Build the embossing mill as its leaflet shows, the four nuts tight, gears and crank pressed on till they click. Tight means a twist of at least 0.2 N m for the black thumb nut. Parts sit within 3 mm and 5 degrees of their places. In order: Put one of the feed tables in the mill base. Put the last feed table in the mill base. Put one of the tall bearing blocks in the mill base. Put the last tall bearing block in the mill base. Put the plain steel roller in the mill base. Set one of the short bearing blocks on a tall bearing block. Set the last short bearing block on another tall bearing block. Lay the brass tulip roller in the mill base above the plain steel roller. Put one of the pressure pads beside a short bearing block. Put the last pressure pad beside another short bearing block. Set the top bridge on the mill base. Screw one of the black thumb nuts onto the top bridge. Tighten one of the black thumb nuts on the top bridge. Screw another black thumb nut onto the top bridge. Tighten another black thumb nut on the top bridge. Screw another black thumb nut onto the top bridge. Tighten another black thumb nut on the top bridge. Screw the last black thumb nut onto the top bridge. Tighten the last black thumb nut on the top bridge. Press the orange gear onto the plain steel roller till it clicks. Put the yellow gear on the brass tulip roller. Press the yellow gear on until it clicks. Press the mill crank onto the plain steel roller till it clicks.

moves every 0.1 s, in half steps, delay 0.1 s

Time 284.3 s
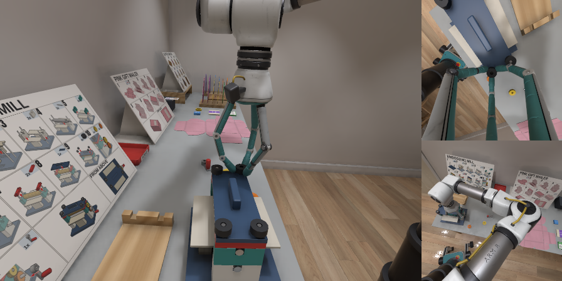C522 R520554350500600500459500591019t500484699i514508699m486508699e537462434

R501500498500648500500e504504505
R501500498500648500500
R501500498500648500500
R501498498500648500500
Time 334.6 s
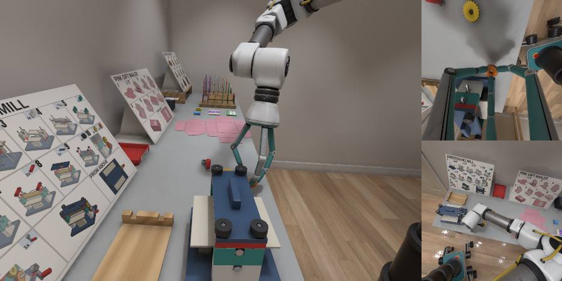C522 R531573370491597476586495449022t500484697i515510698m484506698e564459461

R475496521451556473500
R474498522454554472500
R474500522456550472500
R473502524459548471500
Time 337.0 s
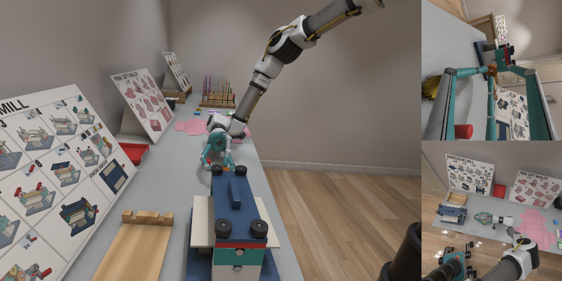C522 R513572379503513401432427488022t500483697i516510698m484506698e565488450

hold
hold
R503496499504502500500
R503496499507502499500
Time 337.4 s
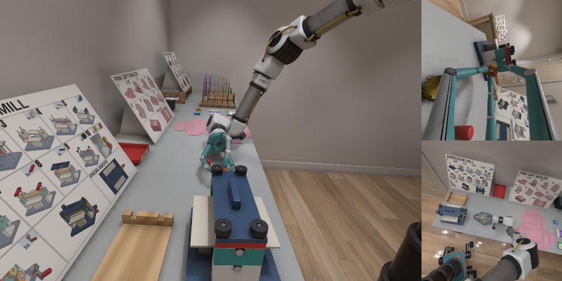C522 R513572379503513401432428488022t500483697i516510698m484506698e565488450

R502494501511502501500
R502496501511502501500
hold
R503496499
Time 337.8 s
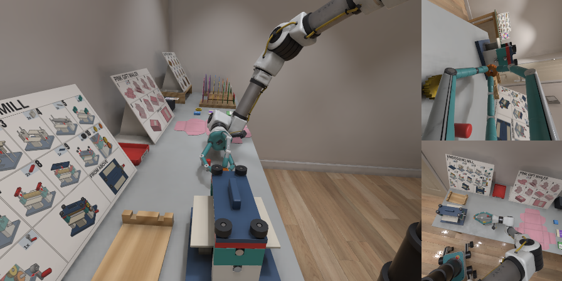C522 R513573379502518402432428485022t500483697i516510698m484506698e566485452

hold
hold
hold
R503496477502500501500
R505496453504500500500
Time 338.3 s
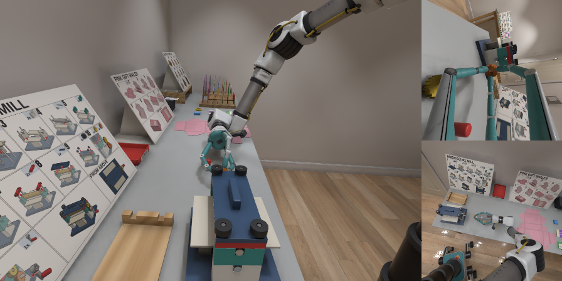C522 R513573379502519402432428485022t500483697i516510698m484506698e566484453

R506494430
R507496424
R508496431
R507496445
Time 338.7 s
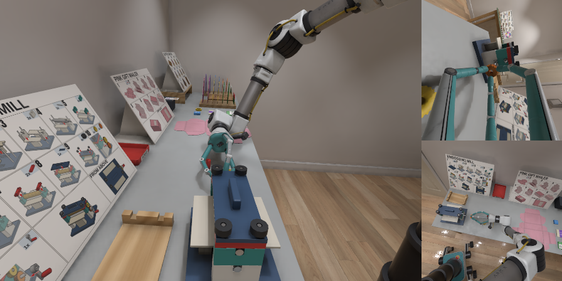C522 R513572371502521402432428484022t500483697i516510698m484506698e565483453

R505496462
R504498472
R503498479
R503498481
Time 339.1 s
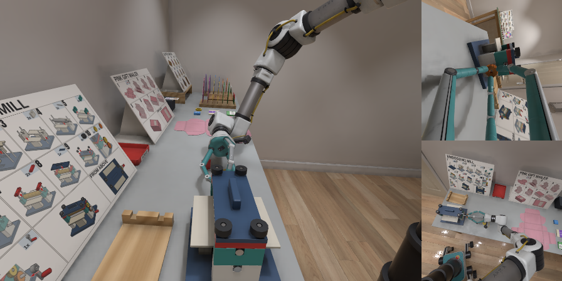C522 R513572364502521402432429483022t500483697i516510698m484506698e565484452

R503496486
hold
hold
hold
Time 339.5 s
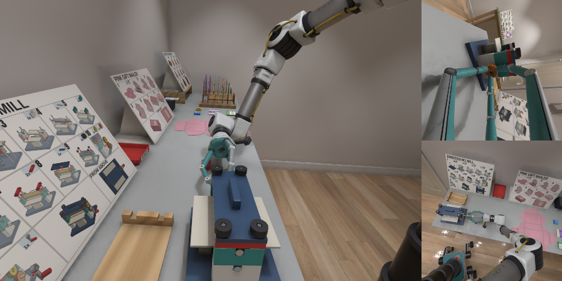C522 R513572361502521402432429484022t500483697i515510698m484506698e565484452

hold
R503498486
R503498474
R504498468
R505496471
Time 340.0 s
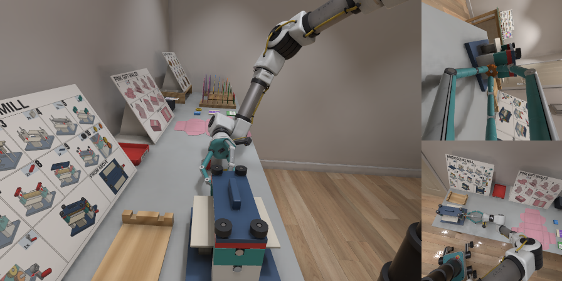C522 R513572360502521402432429484022t500483697i515510698m484506698e564485451

R504496475
R503496479
hold
Rt500510497i485490494m517494494
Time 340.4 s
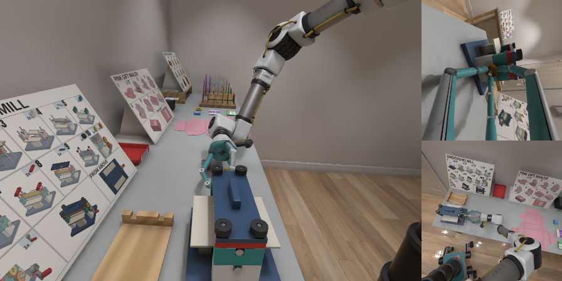C522 R514572356502521402432429484022t500483697i516510698m484506698e564485451

Rt500512496i482489493m519492493
Rt500514495i480487492m521491492
hold
hold
R504498497t500514496
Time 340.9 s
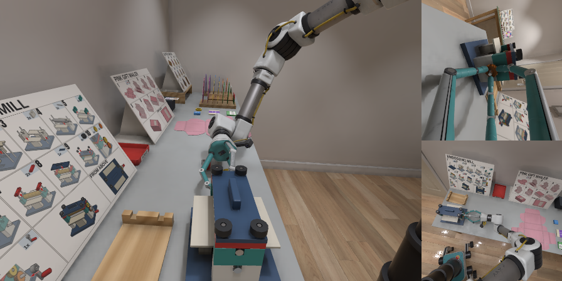C522 R513572356502521402432429483022t500483697i515510698m484506697e564485451

R503498504
R502498508
R502498508
R502498508
hold
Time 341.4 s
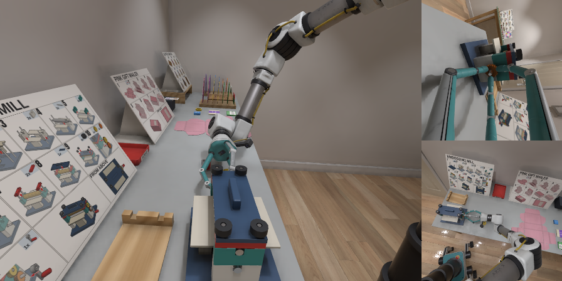C522 R513572356502521402432429483022t500483698i516510698m484506698e564485451

hold
hold
Ri480488492
Rt500508497i487491495m514495495
Rt500497500i499498499m502502499
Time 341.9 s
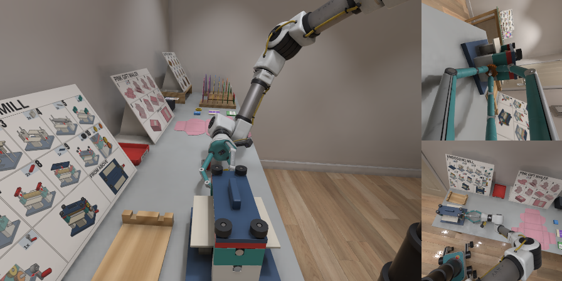C522 R513572357502521402432429484022t500483698i516510698m484506698e564485451

Rt500490502i507503502m493507502
Rt500489502i508504501m491508502
Ri508504501m491506502
Ri503502500m497502500
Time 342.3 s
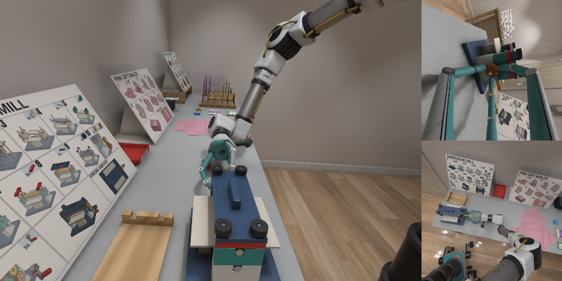C522 R513572358502521402432429484036t500475699i521512699m479512699e564485451

hold
R504496502
R502490526
R503486554504500502500
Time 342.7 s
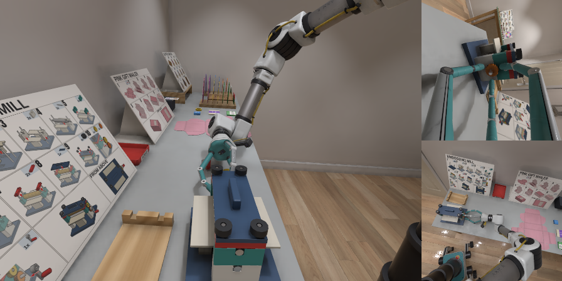C522 R514572358502521402432429484043t500472699i524514699m476513699e564485451

R503480570511500506500
R506478574521498511500
R508480561533496515500
R507482549541492520500
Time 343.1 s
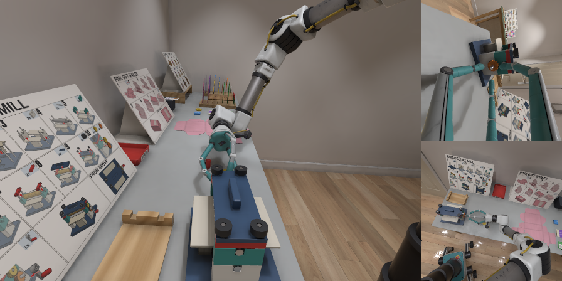C522 R514570368501527404435428478043t500472699i524514699m476513699e566480455

R509484539547490523500
R509484534550488525500
R511484534551486523500
R510484533552486521500
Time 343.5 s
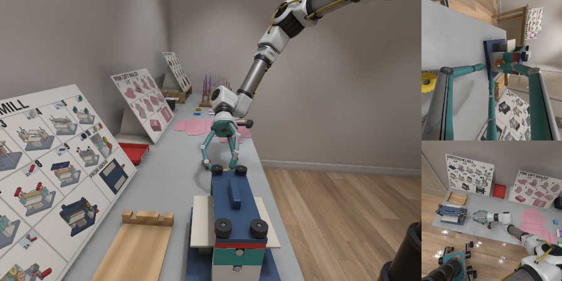C522 R515570375501551414445429457043t500472699i524514699m476514699e569466462

R510484533552484521500
R508484532552482521500
R508486532551480519500
R508488532552480517500
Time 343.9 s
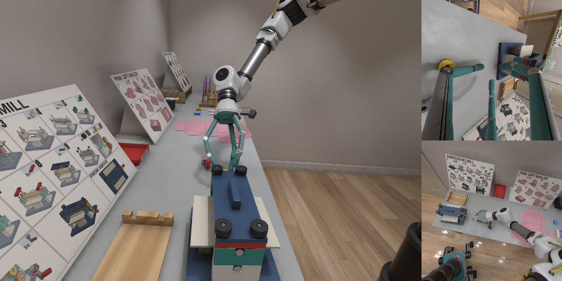C522 R516569382501573432457438434043t500472699i524514699m476514699e572456466

R509488530551480514500
R508490532551478514500
R510492533552476513500
R508492532553476511500
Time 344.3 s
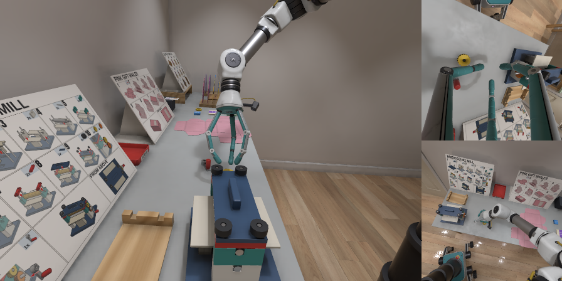C522 R518569388501589454470456415043t500472699i524514699m476514699e573452467

R507492533554476509500
R504492530554476509500
R504498530551478507500
R504506527547480505500
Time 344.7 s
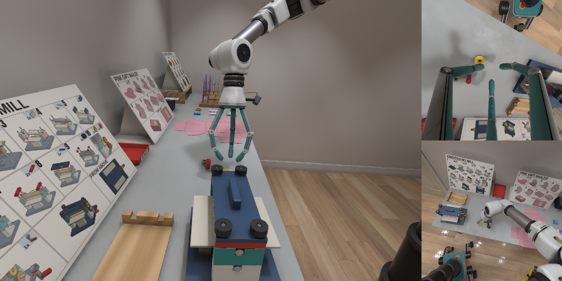C522 R519569394501598480484480403043t500472699i524514699m476514699e571452465

R503522520535484503500
R502536513524490502500
R503532504
R504520502
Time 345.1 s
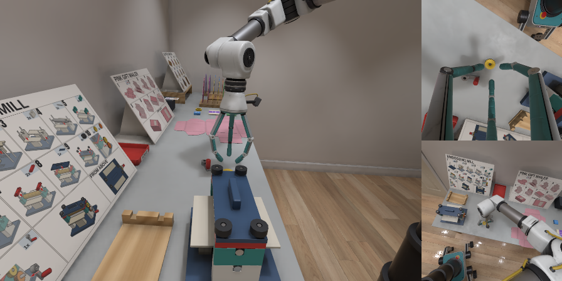C522 R519573399500600498492498400043t500472699i524514699m476514699e566455462

hold
hold
hold
hold
R504522500e495502497
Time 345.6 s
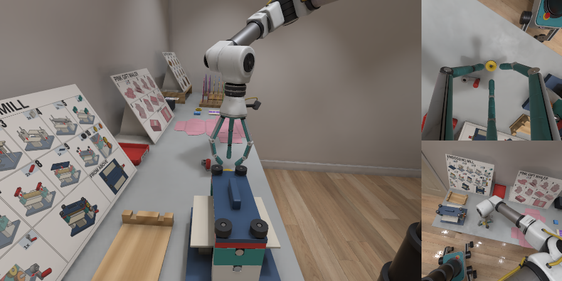C522 R519575399500600500493500400043t500472699i524514699m476514699e565457461

R505544503e489510492
R504556502
R504554502
R502536501
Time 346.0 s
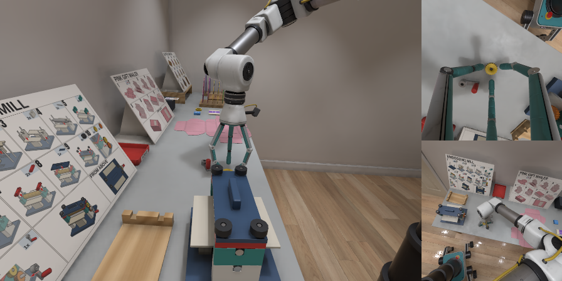C522 R519581400500600500493500400043t500472699i524514699m476514699e563459460

hold
hold
hold
hold
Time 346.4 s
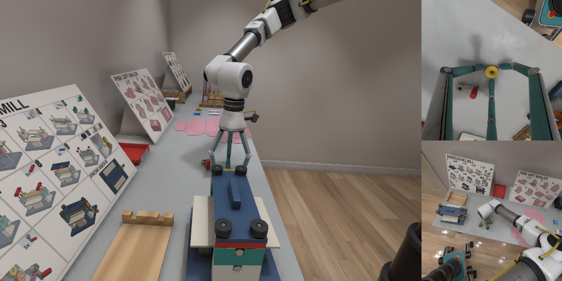C522 R519585400500600500493500400043t500472699i524514699m476514699e562460459

hold
Rt500505500i496497500m504498500
hold
Rt500505500i496498500
Rt500505500i496498500m504498500
Rt500505500i496498500
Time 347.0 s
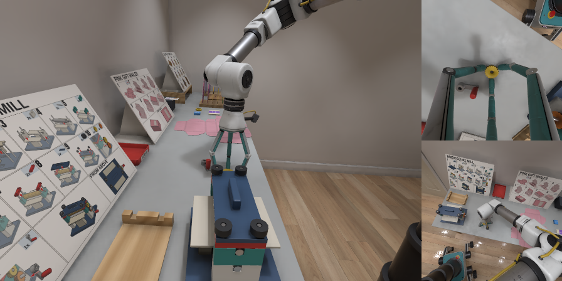C522 R519585400500600500493500400033t500477699i520512699m480512699e562460459

Rt500501500i496497500m504498500
Rt500506498i492495497m508495498
Rt500513495i483490493m517490494
Rt500520493i475486490m524486490
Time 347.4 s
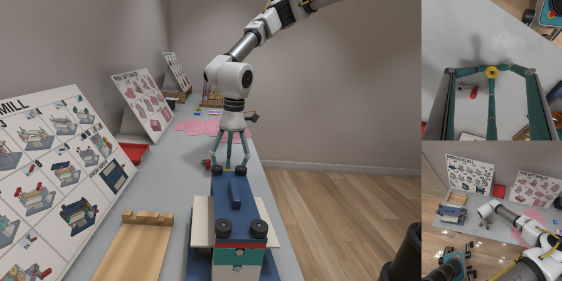C522 R519585400500600500493500400030t500479700i519511700m481511700e562460459

hold
Rt500517494
hold
hold
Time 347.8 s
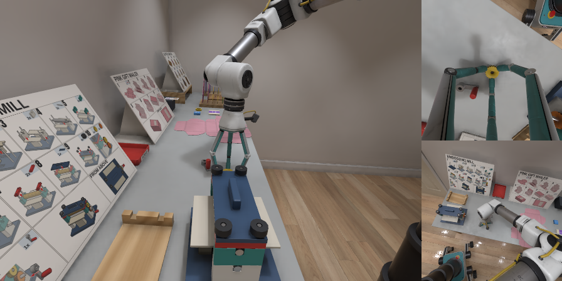C522 R519585400500600500493500400027t500481698i518511699m482511699e562460459

R504472497
R504446497497502501500
R502430496488506500500
R501430494480512498500
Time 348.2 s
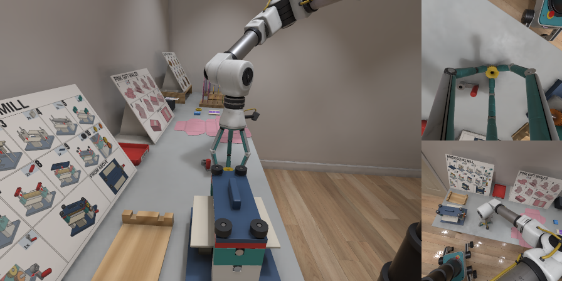C522 R519582400500600500493500400027t500482698i518511699m482511699e563459460

R499446490468518496500
R496464486460524494500
R496480486454526493500
R493486487452528492500
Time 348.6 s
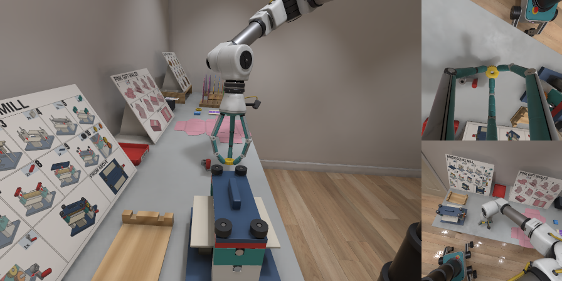C522 R519573397501599486484486402027t500482698i518511699m482511699e569454464

R493488487452528492500
R491488488451528489500
R492490486452528488500
R492492486451528485500
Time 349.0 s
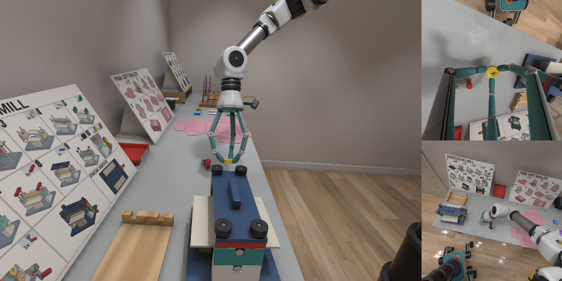C522 R518571394502592460469463412027t500482698i518511699m482511699e573451467

R492492486452526483500
R492492486450526482500
R492492485451524480500
R492492482451524480500
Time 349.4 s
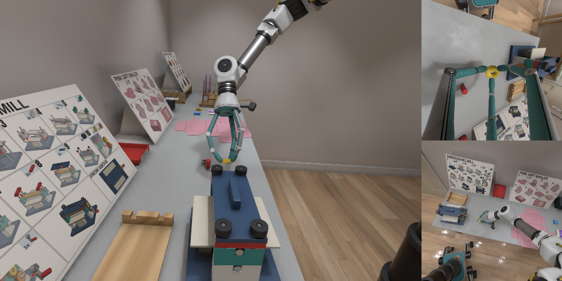C522 R517569390504578438454446430027t500482698i518511699m482511699e574452467

R493494480451522478500
R493494480451520478500
R492494482452518476500
R492492482453516474500
